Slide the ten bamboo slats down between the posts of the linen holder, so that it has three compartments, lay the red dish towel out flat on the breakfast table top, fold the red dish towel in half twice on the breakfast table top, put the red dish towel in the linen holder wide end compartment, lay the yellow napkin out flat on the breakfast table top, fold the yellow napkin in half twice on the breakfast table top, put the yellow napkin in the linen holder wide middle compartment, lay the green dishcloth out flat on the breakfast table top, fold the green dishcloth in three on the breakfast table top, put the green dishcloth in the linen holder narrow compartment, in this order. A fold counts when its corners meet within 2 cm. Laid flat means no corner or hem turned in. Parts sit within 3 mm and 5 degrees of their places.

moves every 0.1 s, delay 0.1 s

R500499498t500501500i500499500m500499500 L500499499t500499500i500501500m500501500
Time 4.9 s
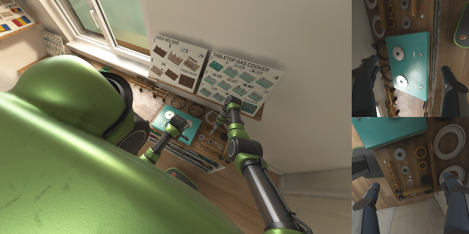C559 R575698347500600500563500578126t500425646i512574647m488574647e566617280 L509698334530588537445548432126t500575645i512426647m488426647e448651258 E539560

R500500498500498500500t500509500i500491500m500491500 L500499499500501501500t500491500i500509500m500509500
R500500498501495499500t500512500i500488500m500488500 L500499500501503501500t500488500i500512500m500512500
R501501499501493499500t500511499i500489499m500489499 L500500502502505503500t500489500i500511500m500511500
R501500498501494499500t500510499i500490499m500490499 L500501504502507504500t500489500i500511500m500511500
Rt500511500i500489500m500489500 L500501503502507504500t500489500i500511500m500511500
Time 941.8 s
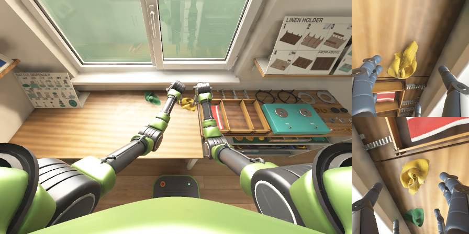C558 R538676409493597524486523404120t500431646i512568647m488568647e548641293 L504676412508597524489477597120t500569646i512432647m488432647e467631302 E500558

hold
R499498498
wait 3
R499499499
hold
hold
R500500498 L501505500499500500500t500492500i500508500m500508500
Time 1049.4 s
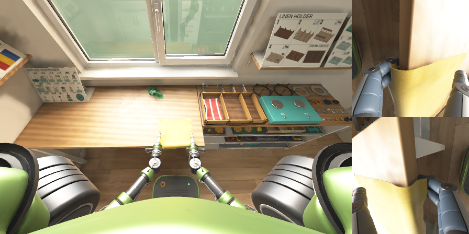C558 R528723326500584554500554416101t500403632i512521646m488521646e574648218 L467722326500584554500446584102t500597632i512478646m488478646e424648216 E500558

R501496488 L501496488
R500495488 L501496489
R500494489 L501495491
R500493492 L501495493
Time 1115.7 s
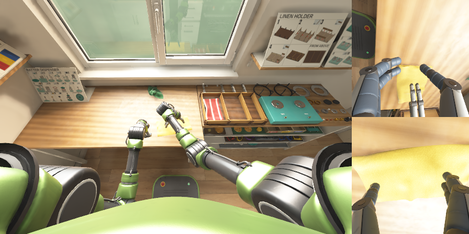C558 R496706364500600500402500478126t500425645i512574647m488574647e526640288 L448694343509598520477483596038t500528645i512473647m488473646e443653229 E500558

R494517500
R496511500
hold
R500502499
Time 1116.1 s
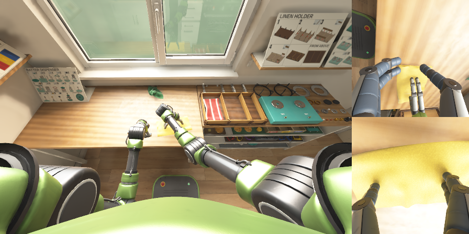C558 R494712364499600499402499479126t500425645i512574647m488574647e524637290 L448694343509598520477483596038t500528645i512473647m488473646e443653229 E500558

Rt500501501
hold
hold
R501501499500497500500t500502501
R501501499500493500500
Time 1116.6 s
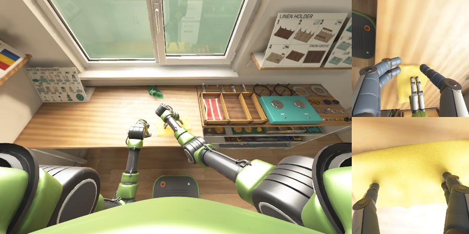C558 R494712364499600500402499479126t500424645i512574647m488574647e524637291 L448694343509598520477483596038t500528645i512473647m488473646e443653229 E500558

R502501498500488501500
R503501498500483501500
R504501497500480501500t500502501
R504502497500479500500t500503501
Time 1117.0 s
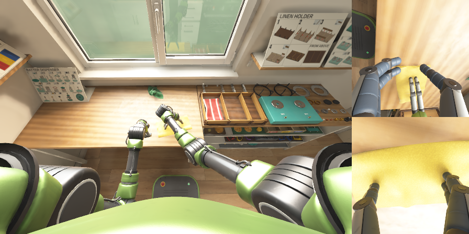C558 R494712364499600500405499469126t500424645i512574647m488574647e525639289 L448694343509598520477483596038t500528645i512473647m488473646e443653229 E500558

R504502497500478500500
R504502497500478501500
R504502497500478501500
R503502497500479501500
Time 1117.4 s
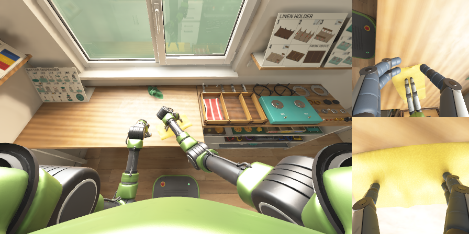C558 R495712364500600500414500449126t500425646i512574647m488574647e528642284 L448694343509598520477483596038t500528645i512473647m488473646e443653229 E500558

R503502497500482501500
R502502497500486501500
R502502498500491500500
hold
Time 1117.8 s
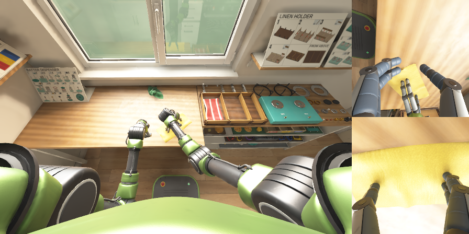C558 R495712363500600500426500433126t500425645i512574647m488574647e530644281 L448694343509598520477483596038t500528645i512473647m488473646e443653229 E500558

hold
Rm500499500
R501502498
hold
R501502498499497501500i500499500
R501502498499494501500
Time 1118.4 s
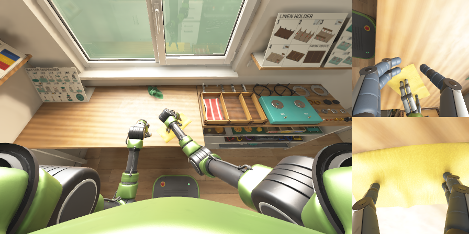C558 R495712363500600500428500430126t500425645i512575646m488574646e531645280 L448694343509598520477483596038t500528645i512473647m488473646e443653229 E500558

R502502498499489501500
R502502498500484500500
R503502498500480500500
R504501497500478500500
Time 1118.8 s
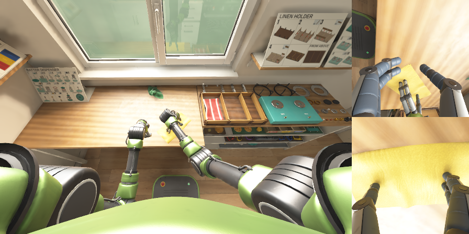C558 R496712363500600500435500424126t500425645i512574646m488574646e532646279 L448694343509598520477483596038t500528645i512473647m488473646e443653229 E500558

R505501496499477501500i500499501
R505501495499477501500
R504501495500477501500
R503501495500477500500
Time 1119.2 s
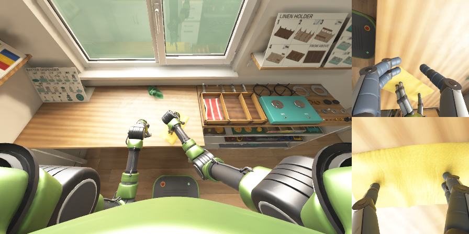C558 R497712363500600500455500411126t500425645i512574647m488574646e535648275 L448694343509598520477483596038t500528645i512473647m488473646e443653229 E500558

R503501495500477500500
R504502494500477500500
R504502494500477500500
R504502493499477500500
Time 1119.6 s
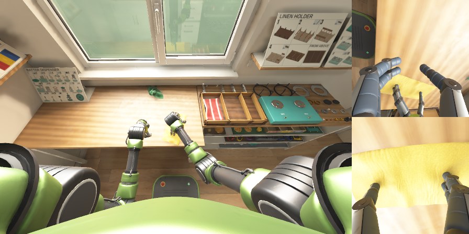C558 R497712361500600500477500403126t500425645i512574647m488574646e538650271 L448694343509598520477483596038t500528645i512473647m488473646e443653229 E500558

R504501492499481500500
R503501491i500499500
R502502489
R502502487
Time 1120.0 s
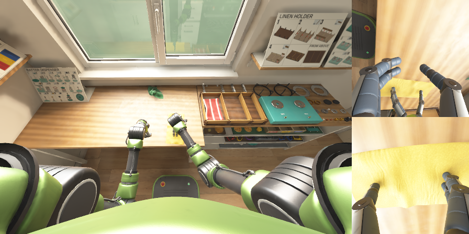C558 R498712360500600500498500400126t500425645i512574647m488574646e541651268 L448694343509598520477483596038t500528645i512473647m488473646e443653229 E500558

R502502484
R502502481499499500500
R501502478
R501503477
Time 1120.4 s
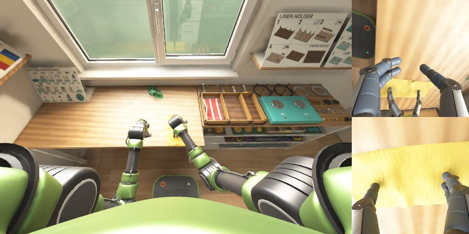C558 R498712356500600500500500400126t500425645i512573647m488574646e543652264 L448694343509598520477483596038t500528645i512473647m488473646e443653229 E500558

R500502475
R500502473t500503502i500501500
R500502473m500501501
R500502476
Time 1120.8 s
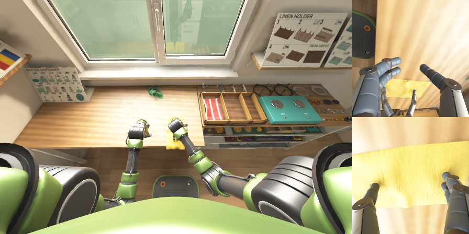C558 R498712349500600500500500400126t500424645i512574647m488574646e545653259 L448694343509598520477483596038t500528645i512473647m488473646e443653229 E500558

R501502482
Rt500504502m500499500
Rt500504501
Rm500499499
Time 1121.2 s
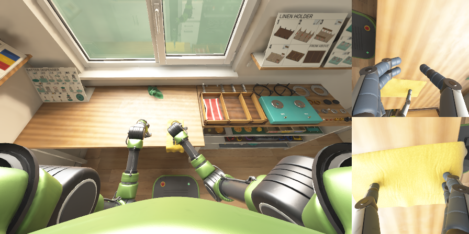C558 R498712344500600500500500400126t500424646i512575647m488575647e547654255 L448694343509598520477483596038t500528645i512473647m488473646e443653229 E500558

Rt500505501i500499500
Rm500499500
hold
hold
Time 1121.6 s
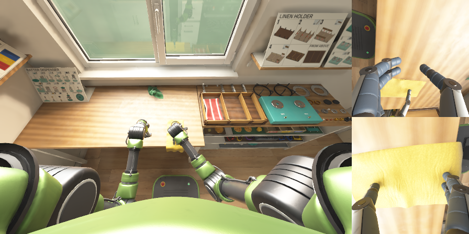C558 R498712343500600500500500400126t500425645i512574647m488574646e547654255 L448694343509598520477483596038t500528645i512473647m488473646e443653229 E500558

hold
hold
hold
hold
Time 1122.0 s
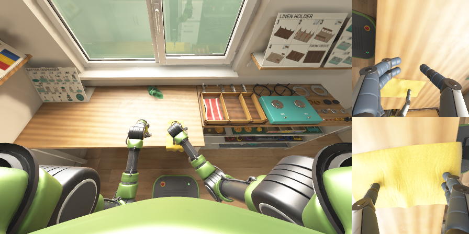C558 R498712343500600500500500400126t500425645i512574646m488574646e547654255 L448694343509598520477483596038t500528645i512473647m488473646e443653229 E500558

Rt500503502
hold
hold
hold
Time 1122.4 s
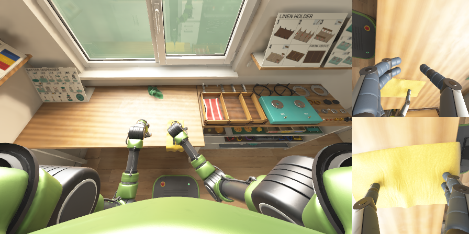C558 R498712343500600500500500400126t500425646i512574646m488574646e547654255 L448694343509598520477483596038t500528645i512473647m488473646e443653229 E500558

R502502498499500500500
hold
hold
Rt500503501
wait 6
Rt500502501
hold
R501500498 L502500498
R502495497500500500500i500500501m500500501 L505501494502501500500
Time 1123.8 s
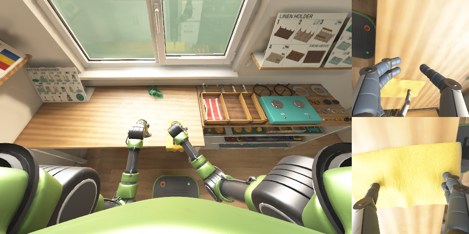C558 R498712343500600500500500400126t500425646i512574646m488574646e548654255 L448694343509598520477483596038t500528645i512473647m488473646e443653229 E500558

R503487497502500500500 L510502489503502500500
R503478496504501500500 L516504482505503500500
R503475496506501500500t500499500i500499500m500499500 L521505477506503499500
R504480494507501501500t500498499i500500499 L524506474507504499500
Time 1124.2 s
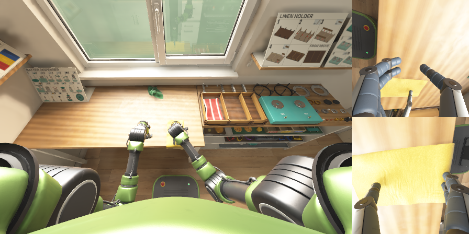C558 R498709342500600501500501400126t500427646i512574647m488574647e549654253 L450695340509597522478480596038t500528645i512473647m488473646e442652225 E500558

R505488492509500502500m500500499 L525507473507504499500
R506494490510500503500 L526507475507504500500
R507498487511500504500 L525507476507504500500
R508499483512500504500 L525506476507504500500
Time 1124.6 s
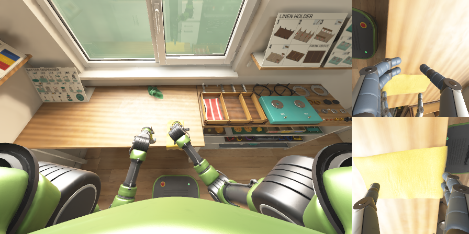C558 R500704341498599510500510401126t500425646i512574646m488573647e552654248 L458697333511595529482473595038t500528645i512473647m488473646e437649216 E500558

R509500479512500505500 L524506475507504499500
R511500474512500505500 L524506474507504499500
R512500471512500505500 L524507473507504499500
R514501468512501504500 L525508472507504500500
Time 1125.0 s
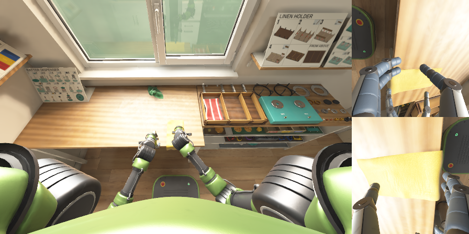C558 R502704336493597523499523403126t500425646i512574646m488574646e560654238 L465699326512593535486466593038t500528645i512473647m488473646e429646210 E500558

R514501465512500504500 L524508472507504500500
R515501462512500504500 L525508472507504500500
R515501458512500505500 L525508473507504499500
R515500454512500505500 L525509474507504499500
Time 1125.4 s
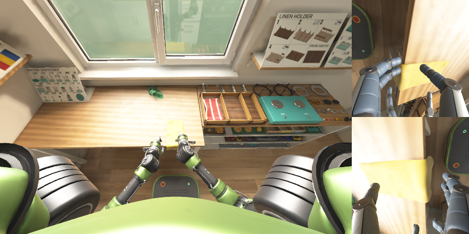C558 R506704326489593535497535406126t500425646i512574646m488574646e572651228 L473701317514590542490459591038t500528645i512473647m488473646e417643210 E500558

R515500455511500505500 L524508476507504499500
R513500460510500504500 L520506481506503499500
R510500470508500503500 L515504487505503500500
R506500482 L509502493
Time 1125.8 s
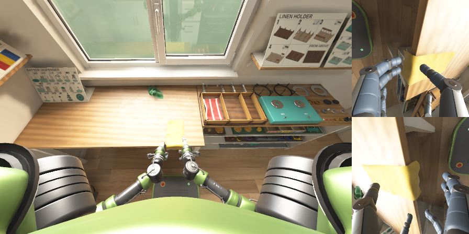C558 R511704312485587547495546412126t500425646i512574646m488574646e588645223 L481704310516586548493453588038t500528645i512473647m488473646e406642218 E500558

L505501497501501500500
hold
L500499499
hold
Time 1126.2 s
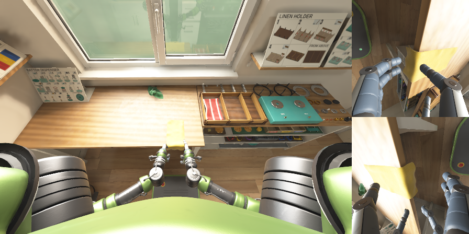C558 R512704307483585550494550414126t500425646i512574646m488574646e594643224 L483704308517585550495450587038t500528645i512473647m488473646e404642221 E500558

hold
hold
L500500500
R500500501
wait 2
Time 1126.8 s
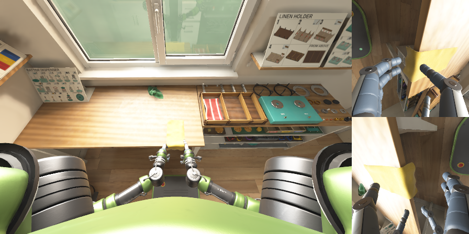C558 R512704307483585550494550414126t500425646i512574646m488574646e594643224 L483704308517585550495451587038t500528645i512473647m488473646e404642221 E500558

hold
Lt500507500i500506500m500506500
Lt500527500
Lt500522502
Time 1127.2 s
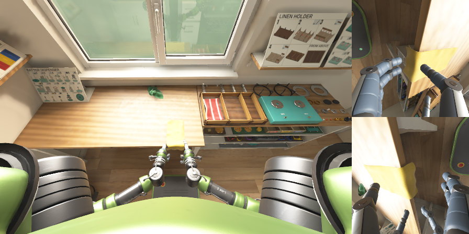C558 R512704308483585550494550414126t500425646i512574646m488574646e593643224 L483704308517585550495451587040t500532645i512476647m488476646e404642221 E500558

Lt500523500
Lt500523497
Lt500522496
Lt500518496
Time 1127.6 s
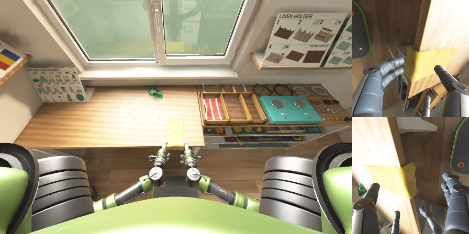C558 R512704308483585550494550414126t500425646i512574646m488574646e593643224 L483704308517585550495451587069t500565645i512479646m488479646e404642221 E500558

Lt500514496
Lt500513495
Lt500512495
Lt500510495
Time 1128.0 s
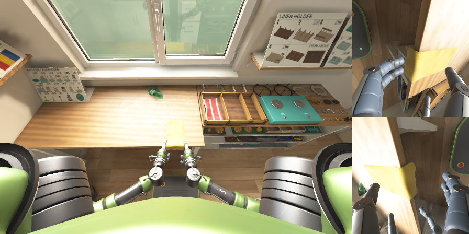C558 R512704308483585550494550414126t500425646i512574646m488574646e593643224 L483704308517585550495451587086t500582641i512479646m488479646e404642221 E500558

Lt500509495
Lt500508495
hold
Rt500486492i500495500m500495500 Lt500503498
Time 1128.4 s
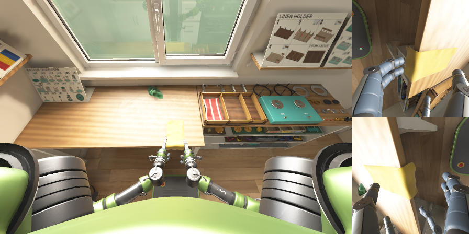C558 R512704308483585550494550414126t500425646i512574646m488574646e593643224 L483704308517585550495451587099t500595634i512479646m488479646e404642221 E500558

Rt500478487i500483505m500481505
Ri500477505m500477505
Ri500477504m500477504
Ri500477502m500477502
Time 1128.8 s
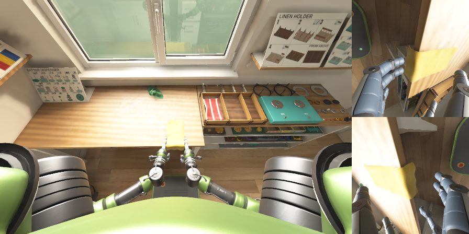C558 R512704308483585550494550414126t500404634i512556651m488555651e593643224 L483704308517585550495451587101t500597632i512479646m488479646e404642221 E500558

Ri500478500m500479500
Ri500482499m500483499
Ri500487498m500489498
Ri500491497m500492497
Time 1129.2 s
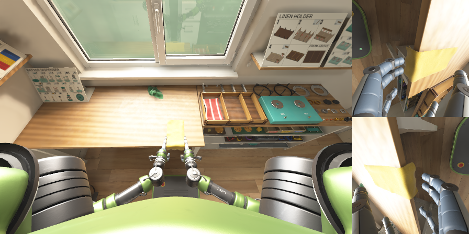C558 R512704308483585550494550414111t500403633i512531651m488531651e593643224 L483704308517585550495451587101t500597632i512479646m488479646e404642221 E500558

Ri500493497m500493497
Ri500495497m500494497
Ri500497498
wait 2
R498507500501500500500 L501508500502500500500
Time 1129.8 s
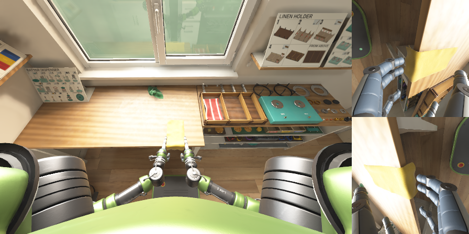C558 R512704308483585550494550414101t500403633i512521647m488522647e593643224 L483704308517585550495451587101t500597632i512479646m488479646e404642221 E500558

R497516500503500500500 L502516501503499500500
R496523500504501500500 L503523500504499500500
R496527501505501500500 L504525500505499500500
R496527501505501500500 L504527499505500500500
